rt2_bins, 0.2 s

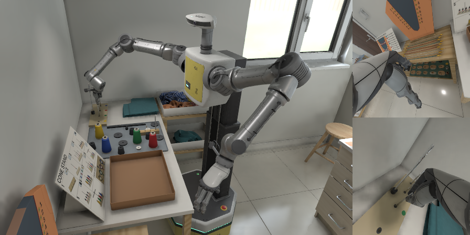R 608 -564 136, 0 -9 -100, -5 -99 9, 0, tips 17 43 134, 18 61 136, 7 48 68, -11 43 62. L 378 618 213, 0 0 -100, -92 -40 0, 104, tips 9 10 133, 25 -112 135, 6 -113 135, -11 -113 131. Base. Camera 784 1188 948, -37 -79 -49, -91 42 2

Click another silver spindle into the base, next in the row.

0 128 128 130 128 128 128 255 128 124 129 128 133 129 128 128 128 128 129 128 128 128 128 128 128 128 0 128 128 128 128 128 128 128 128 128 128 128 128 128 128 128
